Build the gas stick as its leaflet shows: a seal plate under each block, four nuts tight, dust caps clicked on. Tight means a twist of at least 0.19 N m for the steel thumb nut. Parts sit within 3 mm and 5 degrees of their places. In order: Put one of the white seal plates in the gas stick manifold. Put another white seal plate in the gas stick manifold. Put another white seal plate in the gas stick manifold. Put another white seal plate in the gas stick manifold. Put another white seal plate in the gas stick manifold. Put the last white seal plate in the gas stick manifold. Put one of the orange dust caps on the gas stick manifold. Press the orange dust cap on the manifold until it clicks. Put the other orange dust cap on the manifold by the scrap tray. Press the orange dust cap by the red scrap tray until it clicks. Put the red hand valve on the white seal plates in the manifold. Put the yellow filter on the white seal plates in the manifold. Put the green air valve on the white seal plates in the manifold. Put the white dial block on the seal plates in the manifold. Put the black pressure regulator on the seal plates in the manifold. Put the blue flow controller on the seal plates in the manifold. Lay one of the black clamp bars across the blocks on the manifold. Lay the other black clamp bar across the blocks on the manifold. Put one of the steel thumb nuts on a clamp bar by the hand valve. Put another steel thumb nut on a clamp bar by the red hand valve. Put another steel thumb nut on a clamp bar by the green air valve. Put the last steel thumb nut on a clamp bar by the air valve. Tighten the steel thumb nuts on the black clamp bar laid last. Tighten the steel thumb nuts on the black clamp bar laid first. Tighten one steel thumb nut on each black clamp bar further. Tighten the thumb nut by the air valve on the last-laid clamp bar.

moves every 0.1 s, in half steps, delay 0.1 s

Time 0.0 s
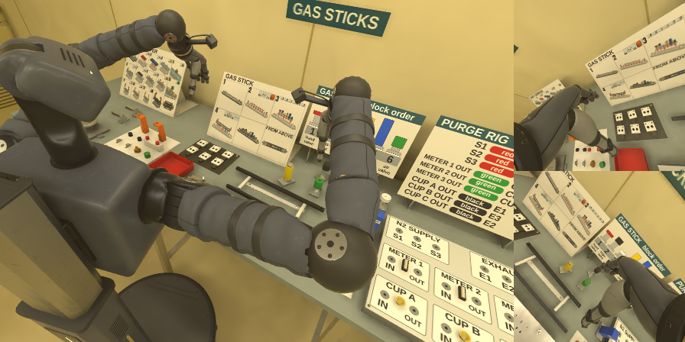C541 R553597392500600500522500597096t515488623i521606624m504606625r487607622l472604602e535574295 L458588453500600500478500403096t515512623i521394624m504394625r487393622l472396602e377569437

hold
R500494500 L500494500
R500482500e500482500 L500482500e500482500
R500466500e500464500 L498466500e500464500
R498454500e500456500 L498454500e500456500
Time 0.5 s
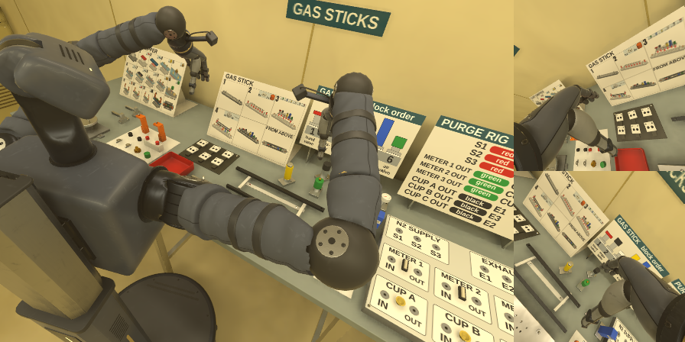C541 R554593393500600500522500597096t515488623i521606624m504606625r487607622l472604602e535570295 L458584453500600500478500403096t515512623i521394624m504394625r487393622l472396602e378565437

R498446500e501456502 L498446500e503454497
R500450500e501458502 L500450500e502456499
R500458500e500458500 L500458500e500458500
R500462500e500458500 L500462500e498460501
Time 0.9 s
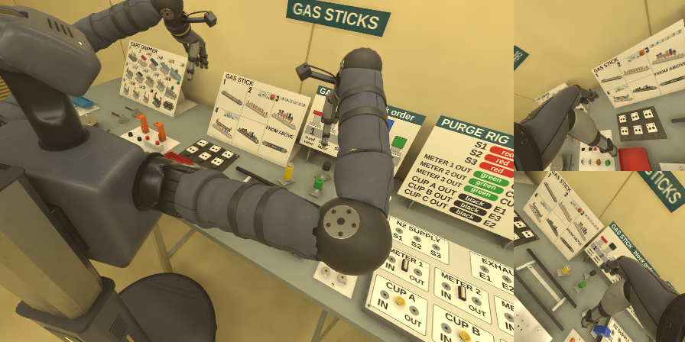C541 R553582392500600500522500597096t515488623i521606624m504606625r487607622l472604602e535561295 L458573453500600500478500403096t515512623i521394624m504394625r487393622l472396602e378555436

R500466500e499460498 L500466500e498462501
R498478500e499468496 L498478500e497472503
hold
L500500500
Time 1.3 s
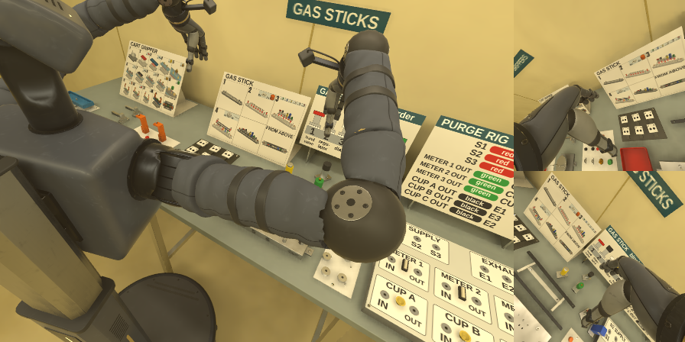C541 R553578392500600500522500597096t515488623i521606624m504606625r487607622l472604602e535554294 L458568453500600500478500403096t515512623i521394624m504394625r487393622l472396602e377549437

hold
hold
hold
B499500497
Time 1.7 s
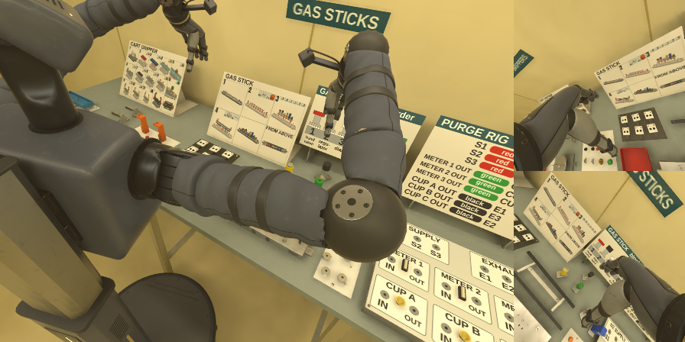C541 R553578392500600500522500597096t515488623i521606624m504606625r487607622l472604602e535555294 L458568453500600500478500403096t515512623i521394624m504394625r487393622l472396602e377549437

B496500488
B491500474
R501498494 B486500460
R502498490 L502496492 B482501448
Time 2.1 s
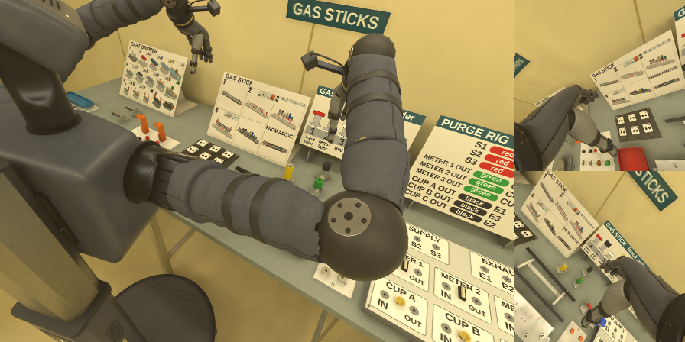C541 R556578380500600500529500596096t515488623i521606624m504606625r487607622l472604602e531554283 L465568447500600500471500404096t515512623i521394624m504394625r487393622l472396602e384549436

L502498492 B479501439
R499498494 B476501432
B474502428
L498498500 B474502426
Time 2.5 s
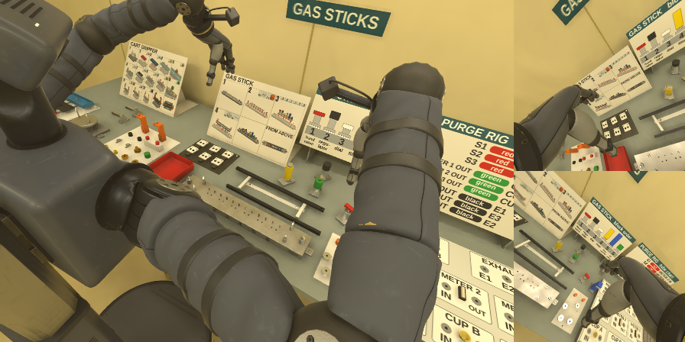C541 R559578339500600500548500588096t515488623i521606624m504606625r487607622l472604602e515555250 L484568424500600500452500412096t515512623i521394624m504394625r487393622l472396602e402549430

B475502429
B476502434
R499500504 B479501441
B482501451
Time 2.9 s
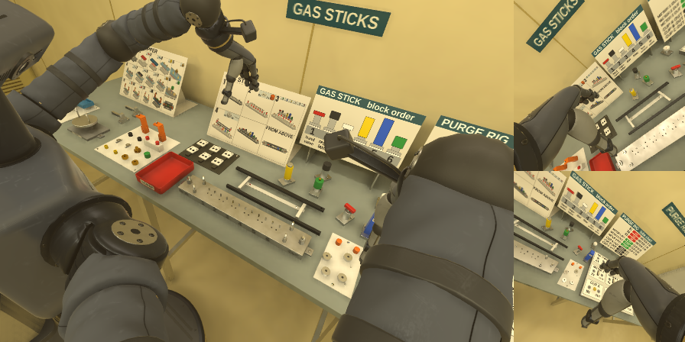C541 R554578299500600501565500576096t515488623i521606624m504606625r487607622l472604602e492555221 L498568397500600500435500424096t515512623i521394624m504394625r487393622l472396602e418549420

B486501462
R501500506 L499502506 B491500475
B497500490
R502500509 L500502508
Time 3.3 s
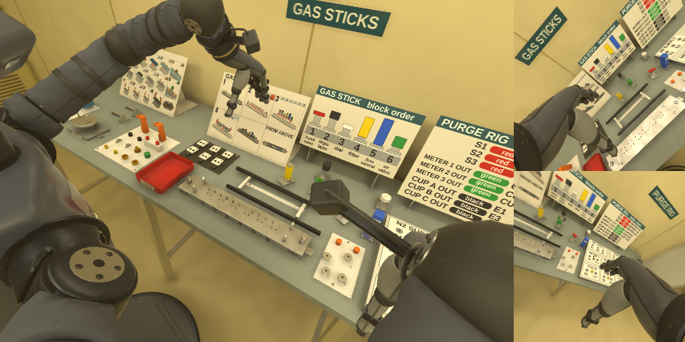C541 R549577284500600501571500571096t515488623i521606624m504606625r487607622l472604602e482555211 L501568386500600500429500429096t515512623i521394624m504394625r487393622l472396602e424549416

hold
hold
hold
hold
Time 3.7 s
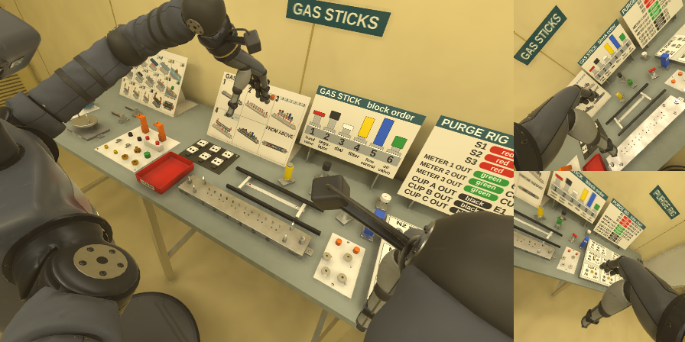C541 R550578285500600500571500571096t515488623i521606624m504606625r487607622l472604602e482555212 L501568387500600500430500429096t515512623i521394624m504394625r487393622l472396602e424549416

hold
hold
hold
Lr500501500
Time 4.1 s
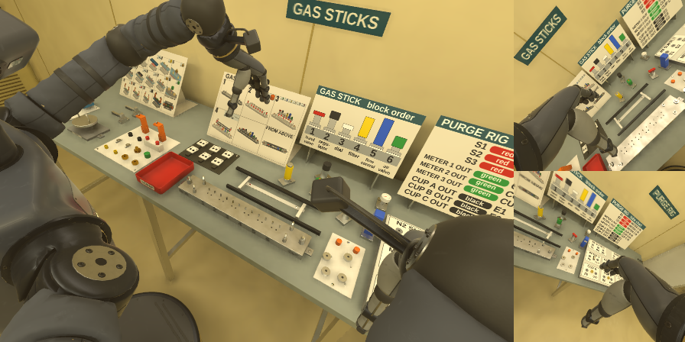C541 R550578285500600500571500571096t515488623i521606624m504606625r487607622l472604602e482555212 L501568387500600500430500429096t515512623i521394624m504394625r487393622l472396602e424549416

Li501500500m501500500r500518501l500505503
Li502500500r501547490l503533506
Lm502500500r502563461l507560489
Li502500500r502545449l507558460
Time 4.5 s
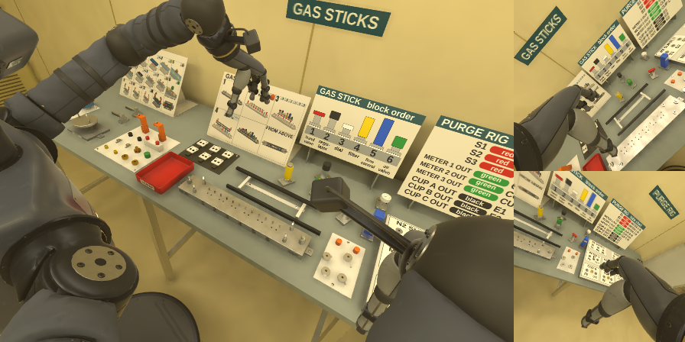C541 R550578285500600500571500571096t515488623i521606624m504606625r487607622l472604602e482555212 L501568387500600500430500429096t515512623i523395624m505394625r488441610l476430608e424549416

Lr501518457l502530454
Lr501502480l501506472
Ll500499489
L500502502t500497501i500506501m500503500r500500497l501500495
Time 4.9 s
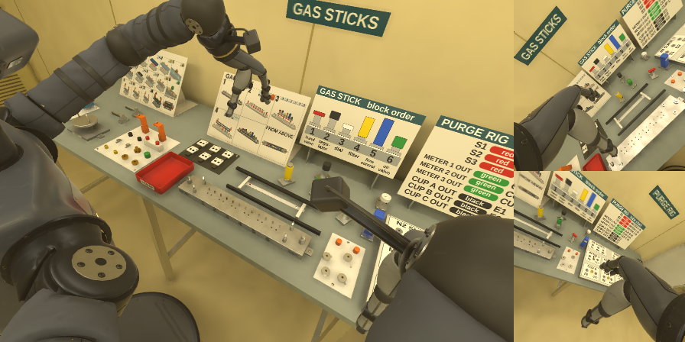C541 R549577285500600500571500571096t515488623i521606624m504606625r487607622l472604602e482555212 L501568387500600500430500429096t515512623i524395624m506394625r490460568l478461563e424549416

L493518513500508500500t500489501i500515501m500512500e483504519
L488536526500516500500t500489501i500514501m500512500r500500499e464510537
L480558540500524500500t500488500i500511500m500512500e454528553
L475574552500530500500t500489500i500511500m500512500
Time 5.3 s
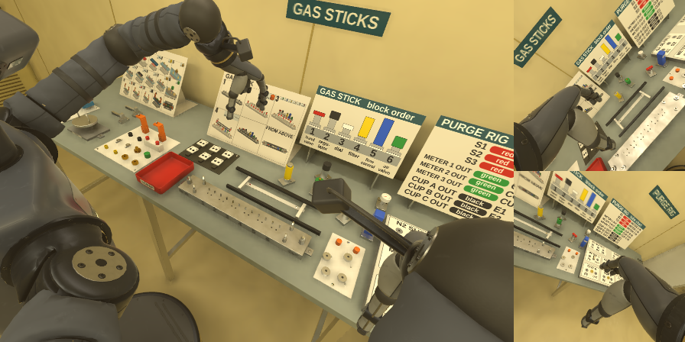C541 R550578285500600500571500571096t515488623i521606624m504606625r487607622l472604602e482555212 L499576392500600501422500437077t515500624i524410626m506406625r490460566l479461559e418552423

L472580557498532500500t500487500i500511500m500512500
L472582557498534500500t500487500i500509500m500512500
L474582555500534500500t500495500m500505500e442582552
L472582555500534500500t500497500m500505500e440580543
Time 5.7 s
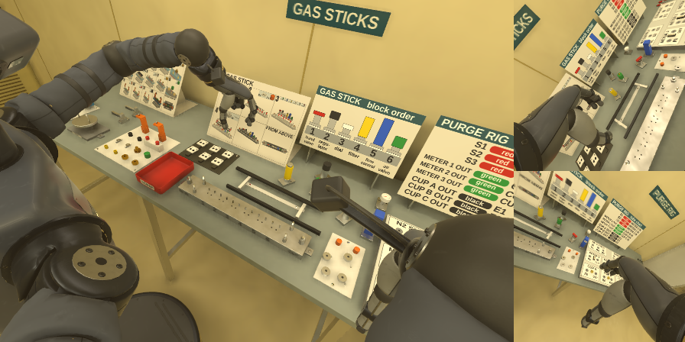C541 R549577285500600500571500571096t515488623i521606624m504606625r487607622l472604602e482555212 L493594404500600500409500459051t515486624i524422626m506420625r490460566l479461559e405569436

L472582555500534500500t500501500m500501500e434570535
L472582555500534500500t500492499i500505499m500504499r500500499e434560527
L472582555500534500500t500498500i500501500m500501500r500500501
L474580555500534500500t500493499i500503499m500504499r500500499
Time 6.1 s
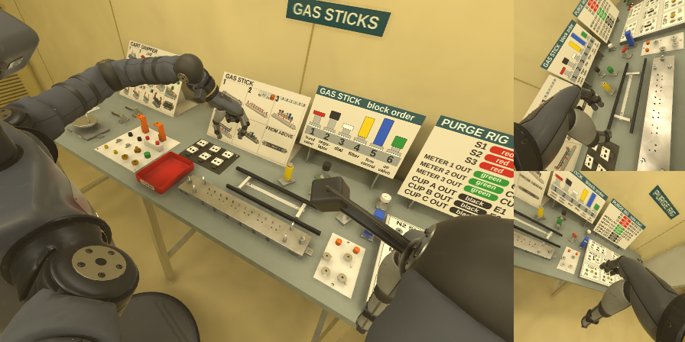C541 R549577285500600500571500571096t515488623i521606624m504606625r487607622l472604602e482555212 L487612416500600500401500484044t515483624i524425625m506423625r490460566l479461559e390583443

L474582557500532500500t500501500i500498500m500499500r500500501
L472582557500532500500m500499500
L472582555500534500500
L474582555500534500500
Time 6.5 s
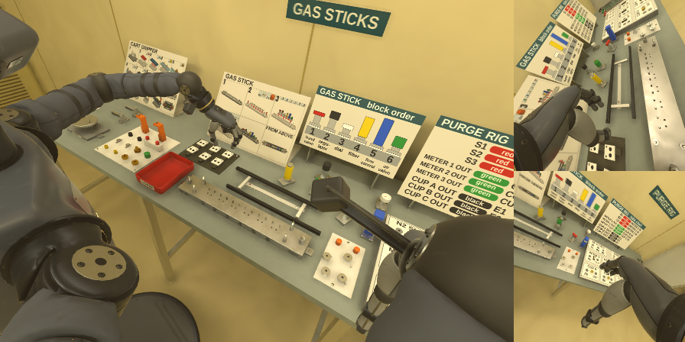C541 R549577285500600500571500571096t515488623i521606624m504606625r487607622l472604602e482555212 L481628427500600500400500506045t515483624i524423625m506423625r490460566l479461559e381591444

L474582557500534500500
L472582557500534500500
L473580553500534500500
L475576552500532500500
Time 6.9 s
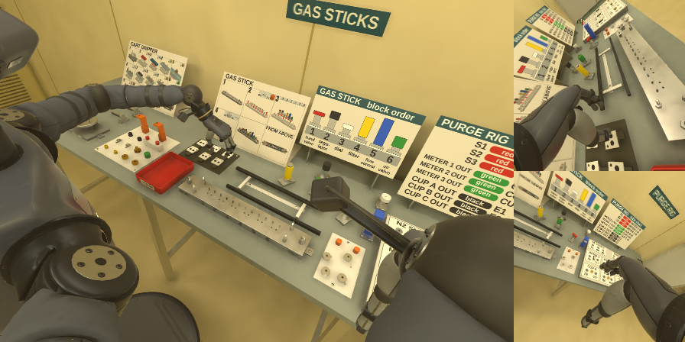C541 R549577285500600500571500571096t515488623i521606624m504606625r487607622l472604602e482555212 L475648441500600500406500534045t515483624i524423625m506423625r490460566l479461559e375603443

L481562543500526498500e503522495
L487544530500520498500
L492522515
L497506503502504500500
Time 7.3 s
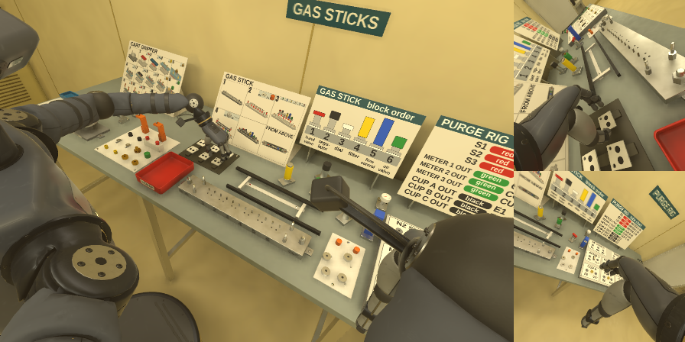C541 R550577285500600500571500571096t515488623i521606624m504606625r487607622l472604602e482555212 L472658448500600499412501547045t515483624i524423625m506423625r490460566l479461559e376607442

hold
hold
L500512500
L500524500
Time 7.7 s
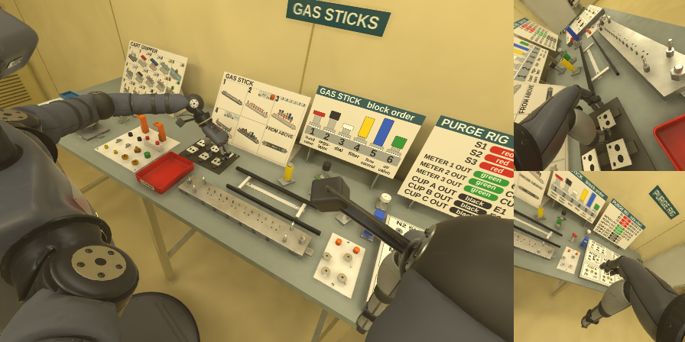C541 R549577285500600500571500571096t515488623i521606624m504606625r487607622l472604602e482555212 L472659448500600500412500548045t515483624i524423625m506423625r490460566l479461559e376607442

L502526500
L502522500
L500514498
hold
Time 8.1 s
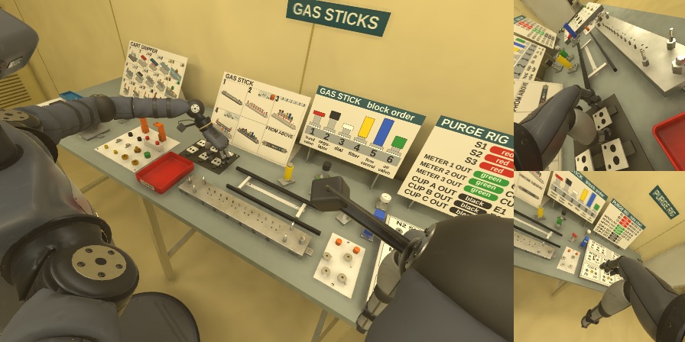C541 R550577285500600500571500571096t515488623i521606624m504606625r487607622l472604602e482555212 L472664448500600500412500548045t515483624i524423625m506423625r490460566l479461559e376609441

hold
Lt500496500i500504500m500504500
Lt500495500
Li500505500m500504500
Lt500497500i500504500m500504500
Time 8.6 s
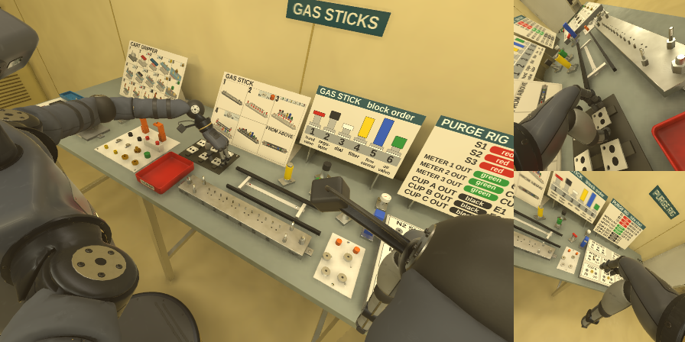C541 R549577285500600500571500571096t515488623i521606624m504606625r487607622l472604602e482555212 L472664448500600500412500548038t515480624i524427625m506426625r490460566l479461559e376609441

Lt500497500i500504500m500504500
Lt500499500i499500500m501500500
Lt500493499i499502499m500501499r500500498l500499499
Lt501487498i499504499m500504499r500500497l501500497
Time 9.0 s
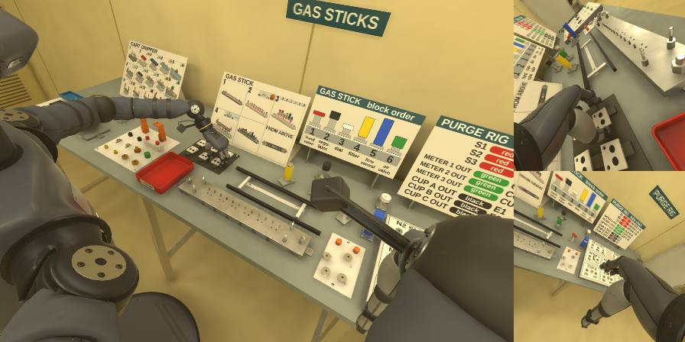C541 R549577285500600500571500571096t515488623i521606624m504606625r487607622l472604602e482555212 L472664448500600500412500548036t515479624i523428625m506428625r490460566l479461559e376609441

L500496500t501487497i500506499m500506498
L503478497t501487497i500508499m500507498r500500497l501500497
L509462488r500500497
L526466461l500500498
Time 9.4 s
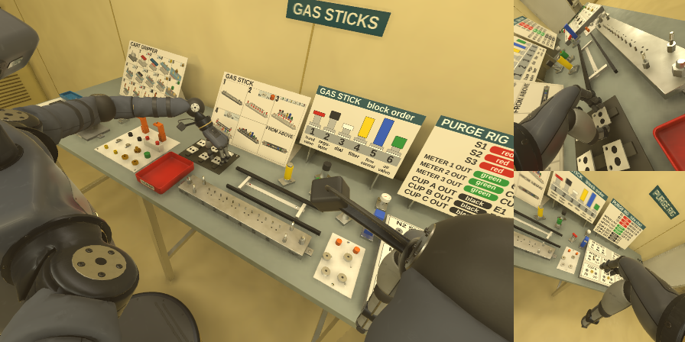C541 R549577285500600500571500571096t515488623i521606624m504606625r487607622l472604602e482555212 L473659447500600500412500548033t515477624i524429625m507428625r490460562l479461556e377608441

L543482432r500500497l500500498e531488501
L555492417e544492498
L558496413500502502500r500499497l500499498
L559498411
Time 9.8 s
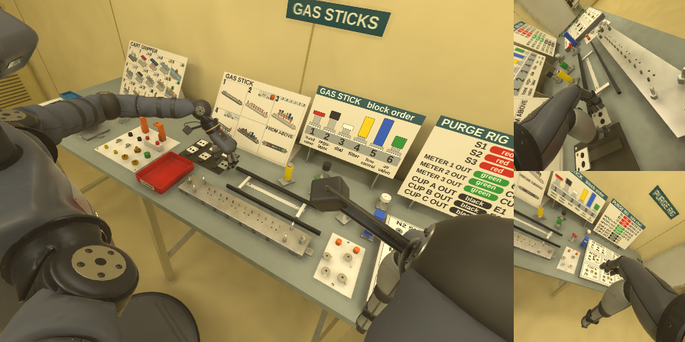C541 R550578285500600500571500571096t515488623i521606624m504606625r487607622l472604602e482555212 L484657430499600500413499549033t515477624i524429625m507428625r490460559l479461553e385606441

L559498411
L559498411r500499498l500499499
L559498411500502498500
L559498411e565498477
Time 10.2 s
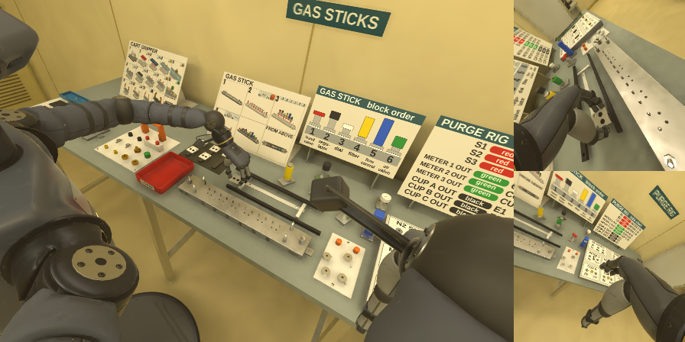C541 R549577285500600500571500571096t515488623i521606624m504606625r487607622l472604602e482555212 L497656411499600500413499549033t515477624i524429625m507428625r490459557l478459552e399608437

L558498413r499499499l500499499e569496471
L558498413e570498466
L557498411500502500500e572500460
L559498411e571502454
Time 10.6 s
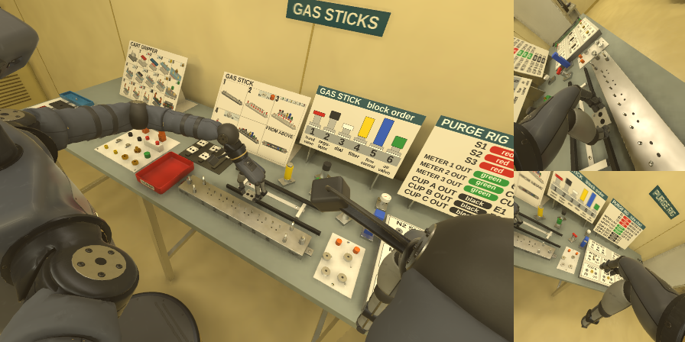C541 R549578285500600500571500571096t515488623i521606624m504606625r487607622l472604602e482555212 L510656391499600500413499550033t515477624i524429625m507428625r490458556l478458551e415607430

L558498413e570498449
L556498413e567496446
L553498418500502498500e561496445
L543498434e549494452
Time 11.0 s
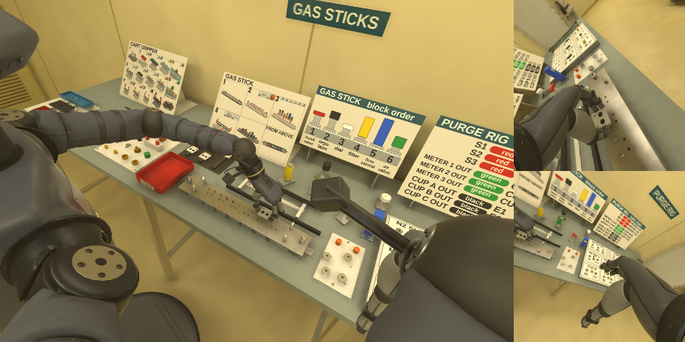C541 R550578285500600500571500571096t515488623i521606624m504606625r487607622l472604602e482555212 L521656375499600500414499551033t515477624i524429625m507429625r490458556l478458551e427607421

L530498454e534498463
L516498477e515500481
hold
hold
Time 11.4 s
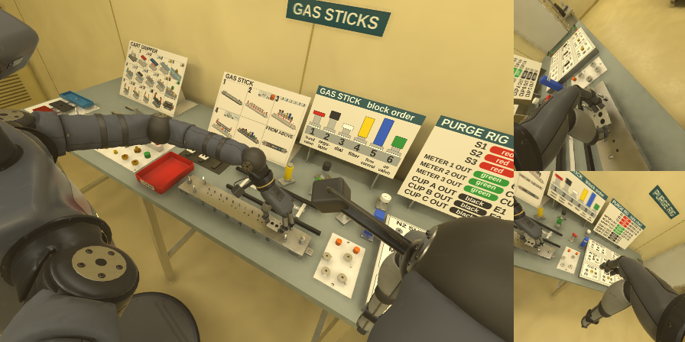C541 R550578285500600500571500571096t515488623i521606624m504606625r487607622l472604602e482555212 L527656366500600500414499551033t515477624i524429625m507429625r490458556l478458551e435606413

hold
L500508502498498500500t502487498m499506499r500499500
L501514504
L501516504500498498500
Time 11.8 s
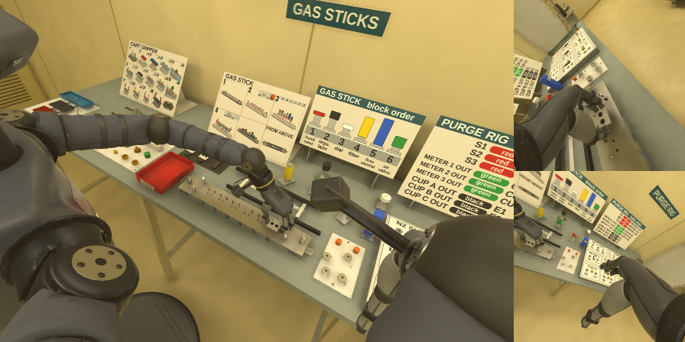C541 R550578285500600500571500571096t515488623i521606624m504606625r487607622l472604602e482555212 L527657367500600500414500550033t516477624i524429625m506429625r490457556l478458551e434607413

L500514502
L498510500500500500500
hold
hold
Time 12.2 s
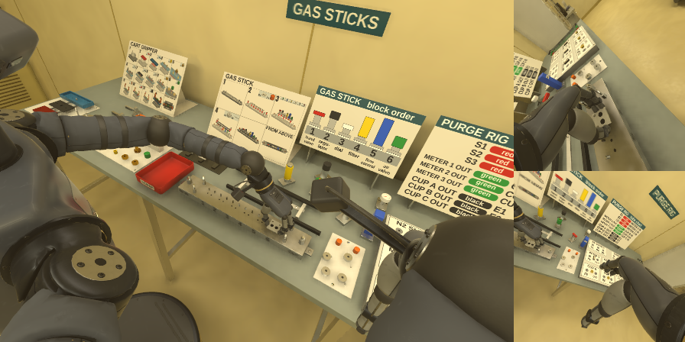C541 R550578285500600500571500571096t515488623i521606624m504606625r487607622l472604602e482555212 L527659367500600500413500550033t516477624i524429625m506428625r490457556l478458551e434608412

hold
Lt501493499i499504499m500503499
Lt500501500i500501500m500501500
Lt500502500i500499500m500499500
Lt500503500i500497500m500497500
Lt500503500i500496500m500496500
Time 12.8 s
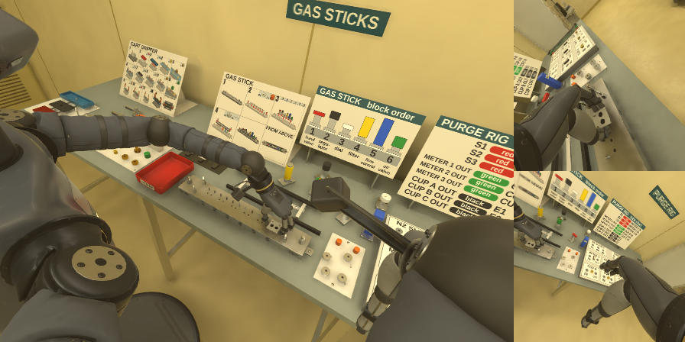C541 R550578285500600500571500571096t515488623i521606624m504606625r487607622l472604602e482555212 L527659367500600500413500550037t516479624i524427626m506427625r490457556l478458551e434608412

Lt500503500
Lt500503500m500499500
hold
L500488502t500502500
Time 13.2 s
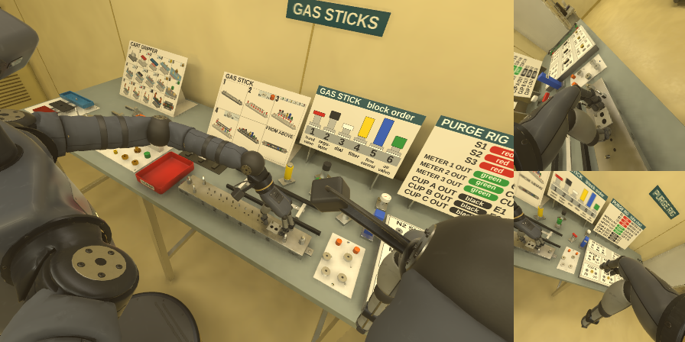C541 R550577285500600500571500571096t515488623i521606624m504606625r487607622l472604602e482555212 L527659367500600500413500550043t515482624i524424626m506424625r490457556l478458551e434608413

L497468505
L482462522t500502500i500499500m500499500r500500503l500500502
L459476552r500500504l501502505
L442490576500502500500r500501503l500501503
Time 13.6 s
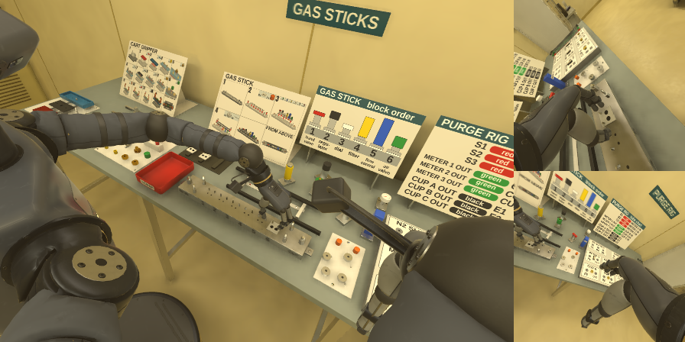C541 R550578285500600500571500571096t515488623i521606624m504606625r487607622l472604602e482555212 L523653372501600500413501550045t515484624i524423626m506423625r490457559l478459553e430606418

L434502585m500499500r500502506l501502505e429498563
L434506587500502502500
L434506587500502502500r500500503l501501504
L434506585r500500502
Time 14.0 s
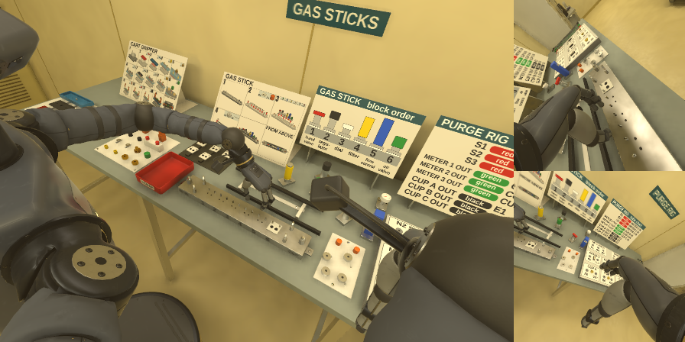C541 R550577285500600500571500571096t515488623i521606624m504606625r487607622l472604602e482555212 L508654391501600500414500551046t515484624i524423626m506423626r490459564l479461558e413606431

L432506584500502500500
L432506586500504500500
L434506587r500501501e427496528
L434506587500502502500e433494523
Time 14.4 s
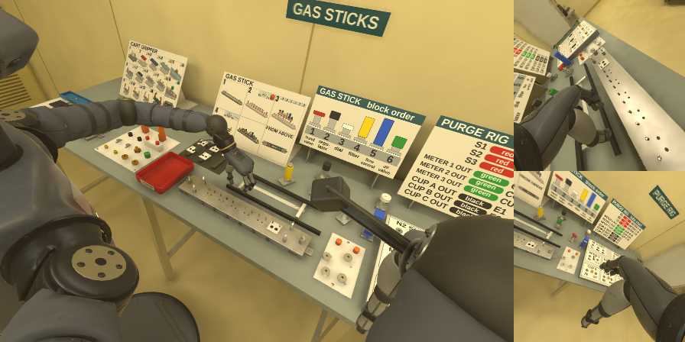C541 R549577285500600500571500571096t515488623i521606624m504606625r487607622l472604602e482555212 L493655410501600500415501553046t515484624i524423626m506423626r490459565l479461559e396607438

L434504587500502502500e432496518
L434506587500502502500e435500513
L434506587e438498510
L434508587500502500500e445498507
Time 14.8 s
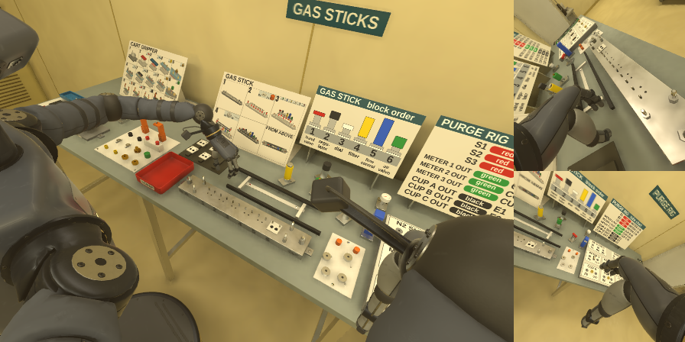C541 R549577285500600500571500571096t515488623i521606624m504606625r487607622l472604602e482555212 L478656429500600500416500554046t515484624i524423626m506423626r490460566l479461559e381607441

L434506587500502500500e447494506
L434506585500502502500
L436506583500502502500
L443506573
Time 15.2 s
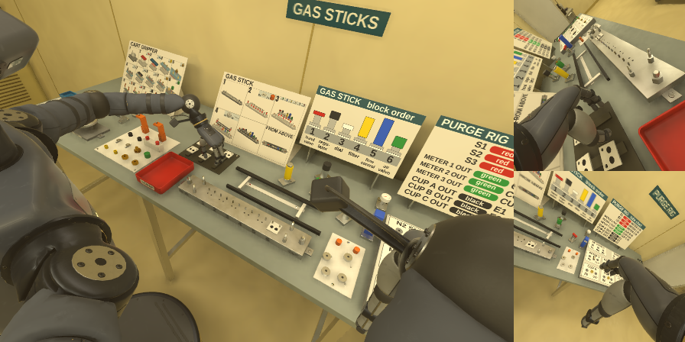C541 R549577285500600500571500571096t515488623i521606624m504606625r487607622l472604602e482555212 L466658445500600500417500555046t515484624i524423626m506423626r490460566l479461559e372606442

L458502556500502500500
L474502533
L488502514
hold
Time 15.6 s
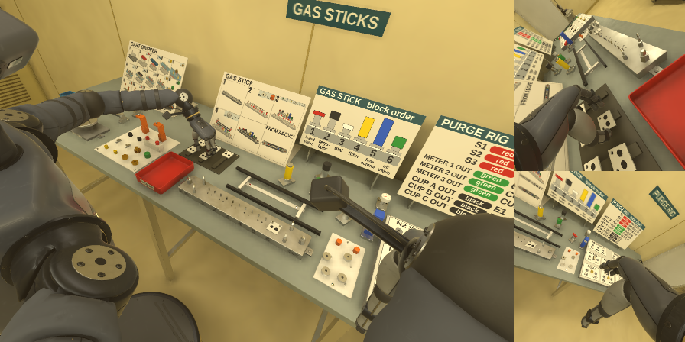C541 R549577285500600500571500571096t515488623i521606624m504606625r487607622l472604602e482555212 L457658456500600499417501556046t515484624i524423626m506423626r490460566l479461559e367606442

hold
hold
L500512500
L500522498502498500500
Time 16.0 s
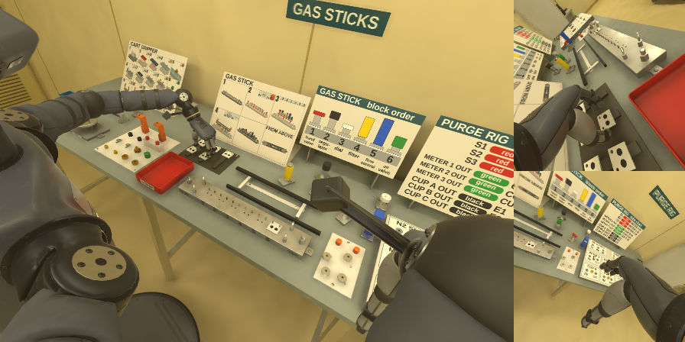C541 R549577285500600500571500571096t515488623i521606624m504606625r487607622l472604602e482555212 L457659456500600499417500556046t515484624i524423626m506423626r490460566l479461559e367606442

L500526498
L500520498
L500512500
L500504500
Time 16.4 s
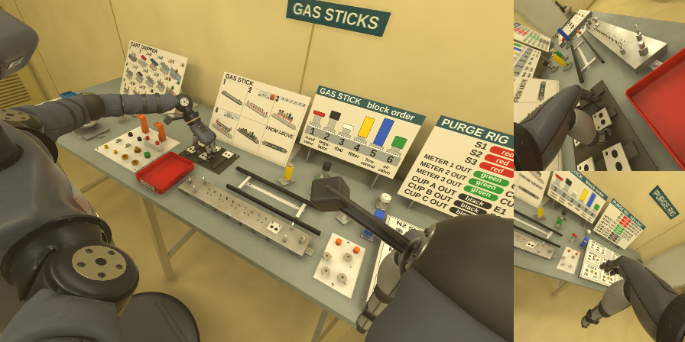C541 R549577285500600500571500571096t515488623i521606624m504606625r487607622l472604602e482555212 L458664455500600500417500555046t515484624i524423626m506423626r490460566l479461559e367608441

hold
Lt500496500i500505500m500505500
Lt500495500
Li500506500m500505500
Lt500496500i500504500m500505500
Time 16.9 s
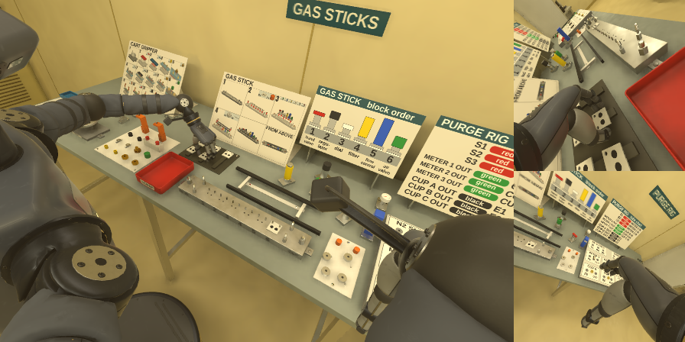C541 R549577285500600500571500571096t515488623i521606624m504606625r487607622l472604602e482555212 L458664455500600500417500556040t515481624i524427626m506426626r490460566l479461559e367608441

Lt500496500
Lt500497499m500501499
Lt500491498i499504499m500503498r500500498l500500499
Lt501486497i499507498m500505498r500500497l501500497
